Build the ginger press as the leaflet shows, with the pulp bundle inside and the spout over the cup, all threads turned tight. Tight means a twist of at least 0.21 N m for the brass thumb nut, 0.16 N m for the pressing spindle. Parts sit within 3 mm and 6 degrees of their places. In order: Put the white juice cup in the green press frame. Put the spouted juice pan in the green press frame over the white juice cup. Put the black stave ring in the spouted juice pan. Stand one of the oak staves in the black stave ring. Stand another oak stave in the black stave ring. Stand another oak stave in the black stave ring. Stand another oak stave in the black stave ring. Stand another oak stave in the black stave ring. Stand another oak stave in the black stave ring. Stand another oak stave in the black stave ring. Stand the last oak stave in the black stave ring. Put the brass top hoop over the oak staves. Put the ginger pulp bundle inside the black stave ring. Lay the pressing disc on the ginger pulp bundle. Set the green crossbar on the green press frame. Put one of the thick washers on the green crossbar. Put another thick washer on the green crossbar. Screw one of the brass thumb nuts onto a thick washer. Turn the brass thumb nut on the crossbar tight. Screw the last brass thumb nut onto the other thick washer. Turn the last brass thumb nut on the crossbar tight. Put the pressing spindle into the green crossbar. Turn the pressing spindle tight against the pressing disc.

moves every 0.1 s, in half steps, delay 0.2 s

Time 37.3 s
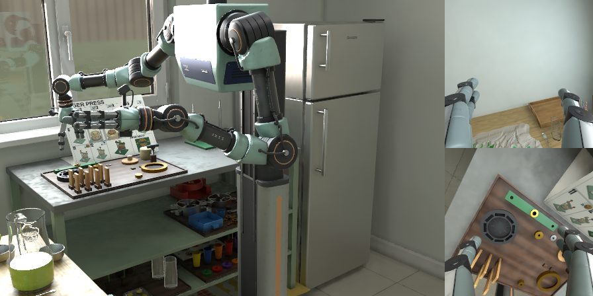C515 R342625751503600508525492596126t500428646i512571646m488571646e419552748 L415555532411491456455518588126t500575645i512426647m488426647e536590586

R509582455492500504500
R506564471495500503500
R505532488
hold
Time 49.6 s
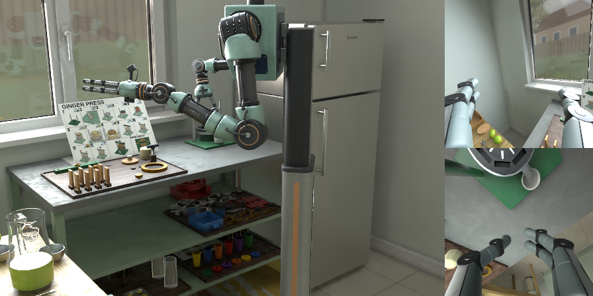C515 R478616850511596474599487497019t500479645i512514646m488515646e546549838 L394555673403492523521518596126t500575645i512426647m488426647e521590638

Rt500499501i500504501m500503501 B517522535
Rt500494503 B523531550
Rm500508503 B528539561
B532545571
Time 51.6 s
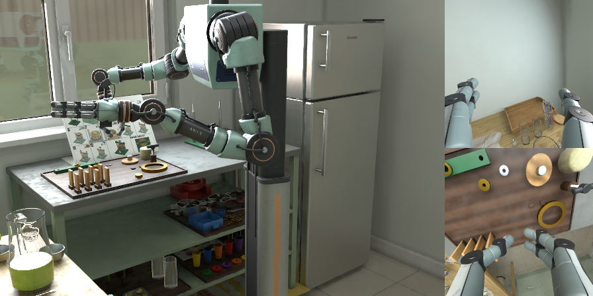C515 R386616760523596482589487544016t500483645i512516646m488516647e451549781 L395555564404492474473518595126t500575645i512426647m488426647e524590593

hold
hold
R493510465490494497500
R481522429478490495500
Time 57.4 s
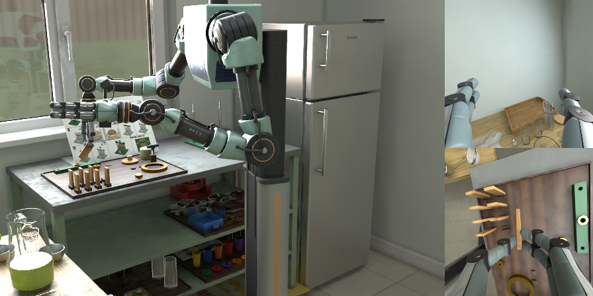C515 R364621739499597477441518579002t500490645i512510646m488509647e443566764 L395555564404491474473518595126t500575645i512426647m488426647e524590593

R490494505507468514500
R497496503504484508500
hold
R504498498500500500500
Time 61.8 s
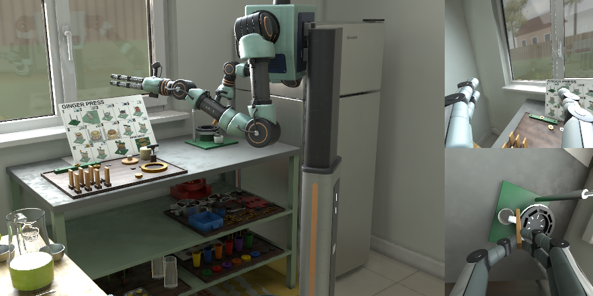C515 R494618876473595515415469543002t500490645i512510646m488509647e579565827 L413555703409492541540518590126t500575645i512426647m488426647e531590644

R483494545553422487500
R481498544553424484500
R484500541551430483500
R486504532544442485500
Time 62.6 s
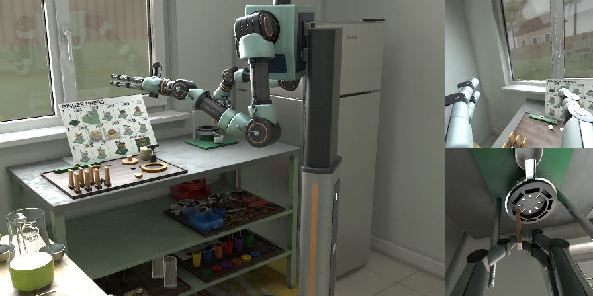C515 R487619893463583542419493442002t500490645i512510646m488509647e576568824 L413555703409492541540518590126t500575645i512426647m488426647e531590644

R501502498503498500500
hold
hold
hold
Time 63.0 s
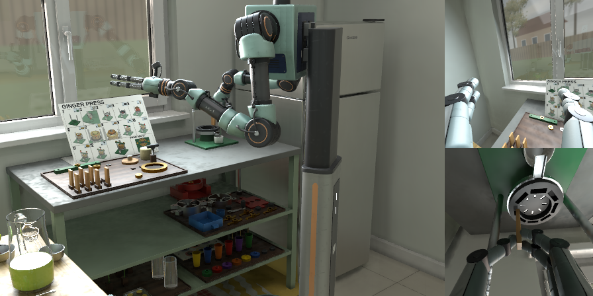C515 R486621893462582543422496438002t500490645i512510646m488509647e574569823 L413555703409492541540518590126t500575645i512426647m488426647e531590644

hold
hold
R504496498
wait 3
R501500498501500498500
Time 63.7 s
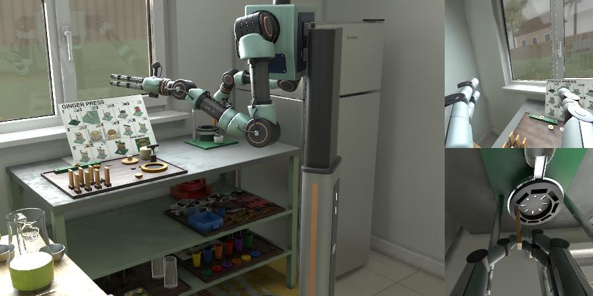C515 R487621893462582543422496438002t500490645i512510646m488509647e575569823 L413555703409492541540518590126t500575645i512426647m488426647e531590644

R501504498
R503508497503500497500
R503510497
R503510497
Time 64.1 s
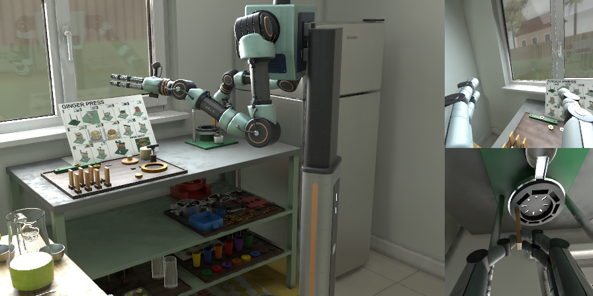C515 R487622894463582544422498438002t500490645i512510646m488509647e574569823 L413555703409492541540518590126t500575645i512426647m488426647e531590644

R500508497
R500510497
R500510497
R503510497
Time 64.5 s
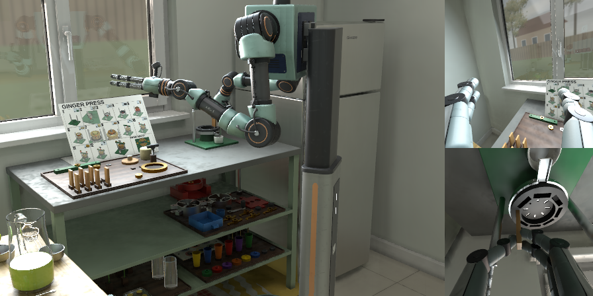C515 R487624894464582544422499438002t500490645i512510646m488509647e574570822 L413555703409491541540518590126t500575645i512426647m488426647e531590644

R503508497
R503506497
R501502498
hold
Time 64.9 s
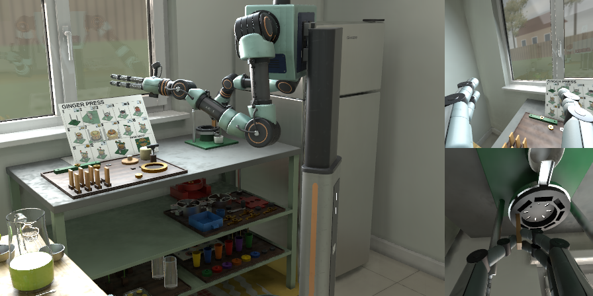C515 R487626893464582544421499438002t500490645i512510646m488509647e573571821 L413555703409492541540518590126t500575645i512426647m488426647e531590644

hold
Rt500518491i500486494
Rt500509496i500493497m500492496
Rt500499500i500501500m500501500
Rt500498500i500502500m500502500
Rt500497500i500503500m500503500
Rt500497500i500503500m500503500
hold
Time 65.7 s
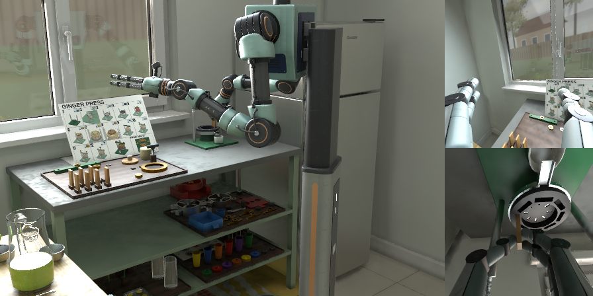C515 R487627893464582544422499438006t500488645i512511646m488511647e573571821 L413555703409491541540518590126t500575645i512426647m488426647e531590644

Rt500498500i500501500m500503500
Rm500501500
R503484497t500498500i500502500m500502499
R503464497m500502500
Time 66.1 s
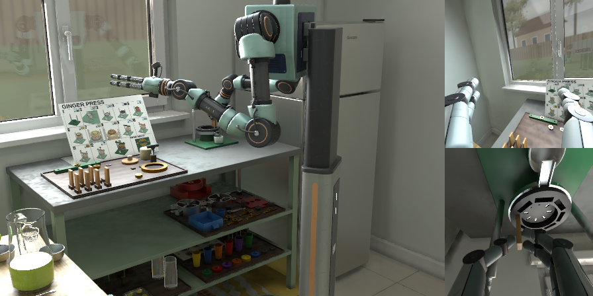C515 R487627894464582544422499438012t500485645i512514646m488514647e573571821 L413555703409492541540518590126t500575645i512426647m488426647e531590644

R500454497500502500500t500498500
R500458494499506502500
R498468490495512506500
R496472483494520510500
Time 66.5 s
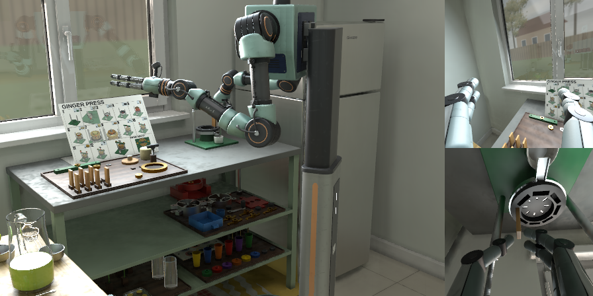C515 R487621893464582545421498439016t500483645i512516646m488516647e574570823 L413555703409491541540518590126t500575645i512426647m488426647e531589644

R492476472489536517500
R487482460482554524500
R483490449477568530500
R480496444476574535500
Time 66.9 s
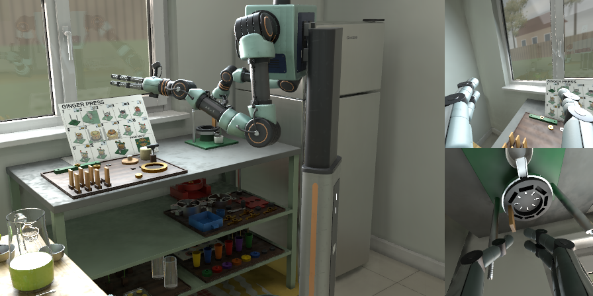C515 R486616889465582546411487456016t500483645i512516646m488516647e575570823 L413555703409492541540518590126t500575645i512426647m488426647e531590644

R479502441473578538500
R479508438475580539500
R480512436476580540500
R480512436476580540500
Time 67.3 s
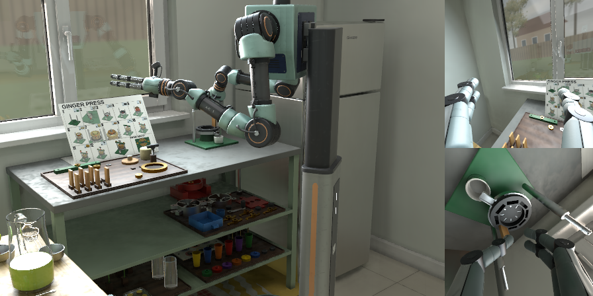C515 R482616878470582549408461510016t500483645i512516646m488516647e571575817 L413555703409492541540518590126t500575645i512426647m488426647e531590644

R482512438478580542500
R482512440479578540500
R484512445482570537500
R486508457487556531500
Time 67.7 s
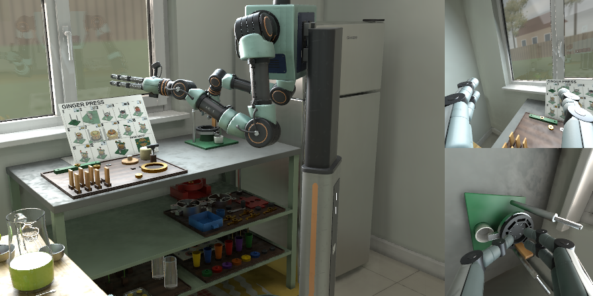C515 R478619866475582551443445561016t500483645i512516646m488516647e565582806 L413555703409491541540518590126t500575645i512426647m488426647e531590644

R492506472492536519500
R498502487496516507500
hold
R503498500
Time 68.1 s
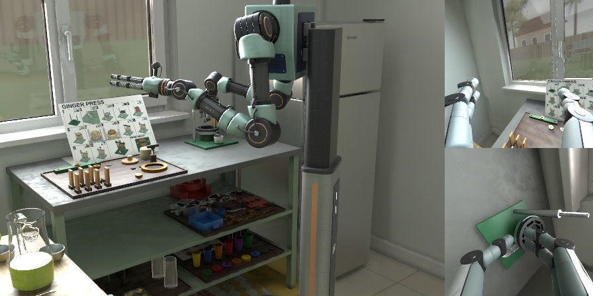C515 R475621858478582552478444580016t500483645i512516646m488516647e560585797 L413555703409492541540518590126t500575645i512426647m488426647e531590644

hold
hold
B500501501
B500507508
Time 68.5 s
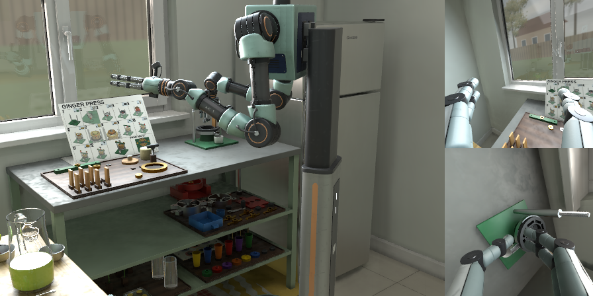C515 R475621858478582552478444580016t500483645i512516646m488516647e560585796 L413555703409492541540518590126t500575645i512426647m488426647e531590644

B500517522
B501528537
B501539551
B500548562
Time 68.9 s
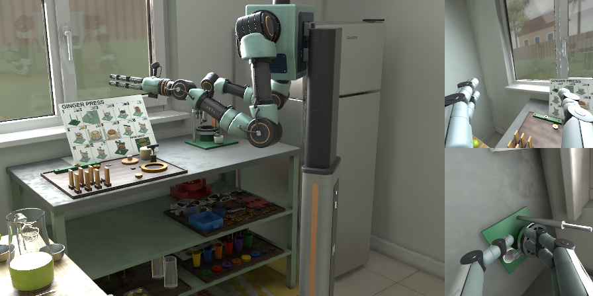C515 R468622852476583551475444579016t500483645i512516646m488516647e557585794 L412555695408491538536518592126t500575645i512426647m488426647e532590640

B499555570
B499558574
B499560579
B498557576
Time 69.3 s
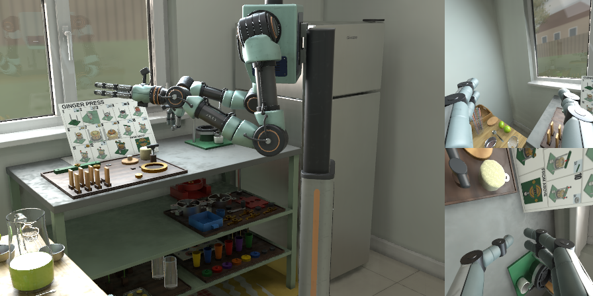C515 R435621812467582546461444573016t500483645i512516646m488516647e535585774 L408556647403492521519518597126t500575645i512426647m488426647e536589618

B498555572
B499548562
B500540553
B500529540
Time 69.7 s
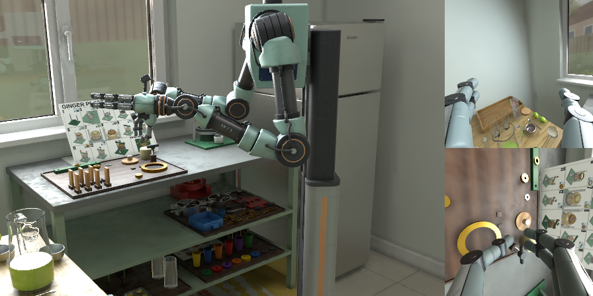C515 R409621762458582539447444563016t500483645i512516646m488516647e514585745 L417556594400492500499517598126t500575645i512426647m488426647e548589593

B501517524
hold
hold
hold
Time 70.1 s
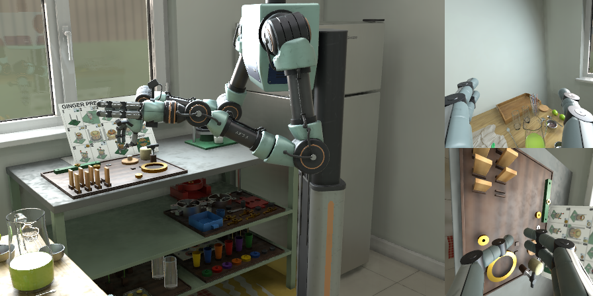C515 R400620735455582534441443557016t500483645i512516646m488516647e504585726 L425556569401491490489517598126t500575645i512426647m488426647e557589580

hold
hold
hold
hold
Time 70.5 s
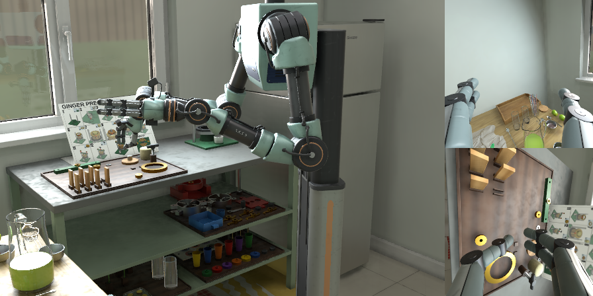C515 R399621737455583534441444558016t500483645i512516646m488516647e504585726 L424555572401491490489518598126t500575645i512426647m488426647e556590580

hold
hold
R496502489488524508500
R488506474477550518500
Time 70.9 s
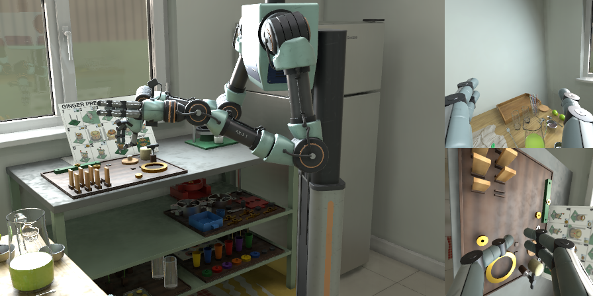C515 R399621736455582534441444557016t500483645i512516646m488516647e504585726 L424555571401491490489518598126t500575645i512426647m488426647e556590579

R481508458469570524500
R478510452468578528500
R477512449466584531500
R479514451464584533500
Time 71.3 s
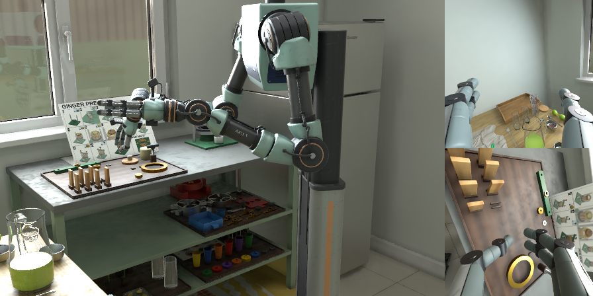C515 R397622732457583536466448578016t500483645i512516646m488516647e501586720 L424555571401492490489518598126t500575645i512426647m488426647e556590580

R479514451466584534500
R477516449468586535500
R478518452470580535500
R481524455474576533500
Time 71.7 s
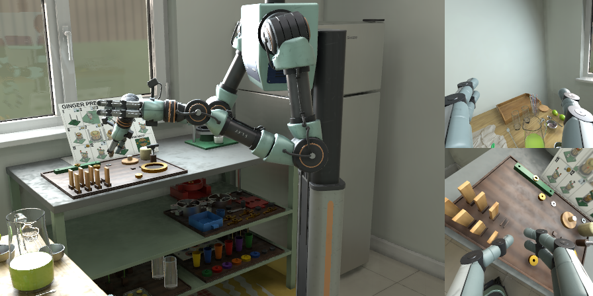C515 R391626721462583541536472589016t500483645i512516646m488516647e494584707 L424555571401492490489518598126t500575645i512426647m488426647e557590580

R487528468481556526500
R493526481487538518500
R499518492492520509500
hold
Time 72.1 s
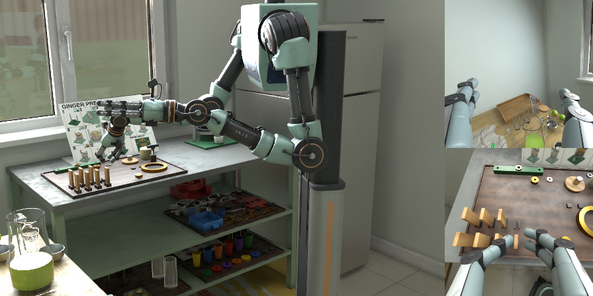C515 R388631713465582545576497565016t500483645i512516646m488516647e487580698 L424555571401492490489518598126t500575645i512426647m488426647e557590580

hold
hold
hold
hold
R502498501
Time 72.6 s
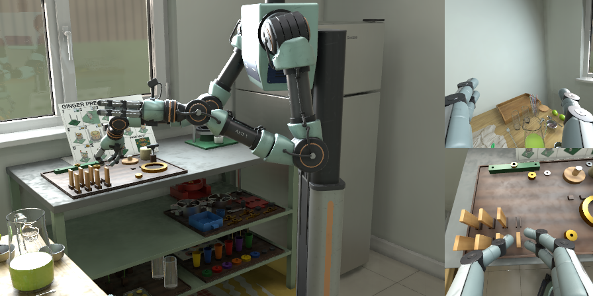C515 R387633712465582545580500561016t500483645i512516646m488516647e486579697 L424555571401492490489518598126t500575645i512426647m488426647e557589579

R500498503
hold
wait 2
R503514500
R504530498502498501500
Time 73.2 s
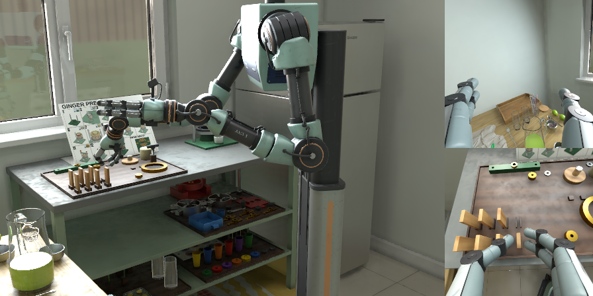C515 R387633712465582545580500561016t500483645i512516646m488516647e486579698 L424555571401491490489518598126t500575645i512426647m488426647e557589579

R504534498
R503526500
R502516501
R502508501
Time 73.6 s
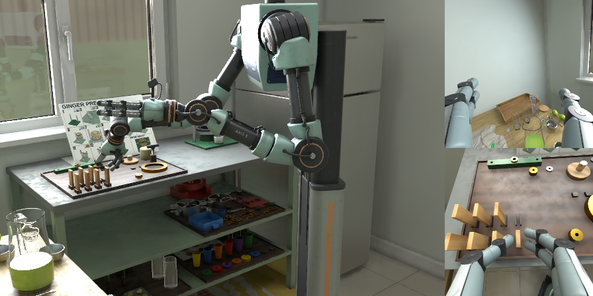C515 R387639712465582546579500561016t500483645i512516646m488516647e486579697 L424555571401492490489518598126t500575645i512426647m488426647e557589579

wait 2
Rt500503500i500497500m500496500
Rt500504500i500496500m500495500
Rm500495500
Rt500504501i500496501m500495500
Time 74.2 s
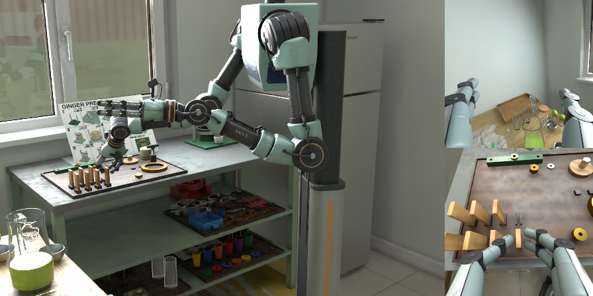C515 R387640712465582546579500561015t500483645i512516646m488516647e486579698 L424555571401491490489518598126t500575645i512426647m488426647e557589579

Rt500504501i500496501m500495500
Rt500505500i500495500m500494500
Rt500500499i500494499m500499499
Rt500509496i500494497m500493497
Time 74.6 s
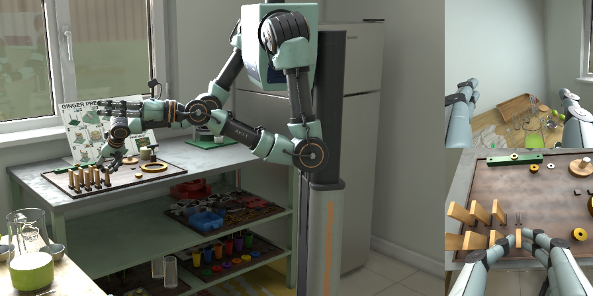C515 R387640712465582546579500561006t500488646i512511647m488510647e486579698 L424555571401492490489518598126t500575645i512426647m488426647e557589579

Rt500517492i500489495m500488494
Rt500524488i500485493m500483492
Rt500522489i500485493
R503496500
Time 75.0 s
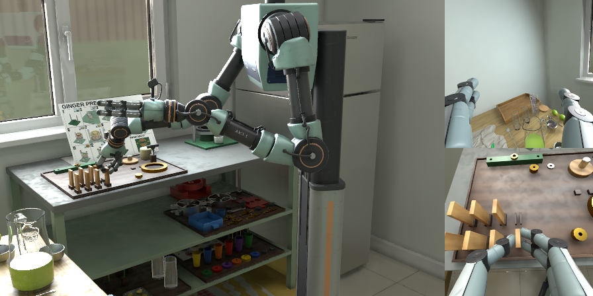C515 R387641712465582546579500561003t500489646i512509647m488509647e486579698 L424555571401492490489518598126t500575645i512426647m488426647e557589579

R503486500i500484493m500482492
R503474500
R503460503
R504450508500498500500
